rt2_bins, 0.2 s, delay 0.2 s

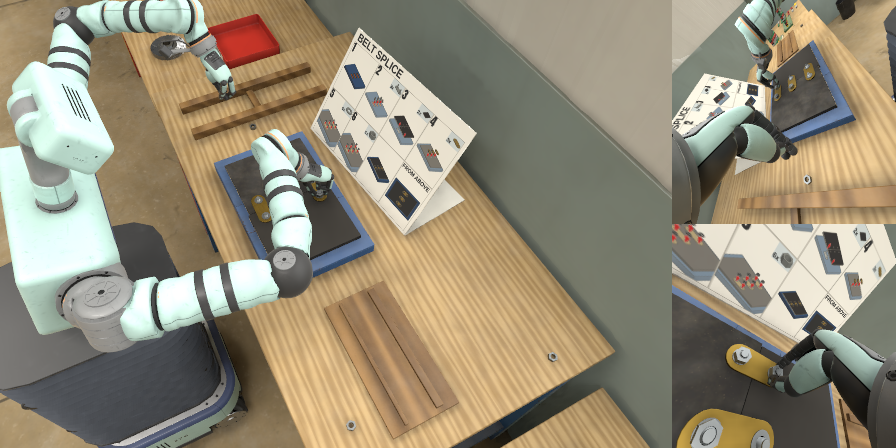R 586 -35 909, -1 1 -100, 95 -30 -1, 4, tips 14 28 104, 13 52 106, 6 37 53. L 471 271 1004, -1 1 -100, -42 91 1, 0, tips 11 -47 100, 16 -33 102, 4 -37 103. Base. Camera 290 -717 1887, 25 50 -83, 90 -44 0

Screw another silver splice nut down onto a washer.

0 128 128 128 127 128 104 255 128 128 128 128 128 128 128 128 128 128 128 128 128 128 128 255 128 128 128 128 128 128 128 128 128 128 128 128
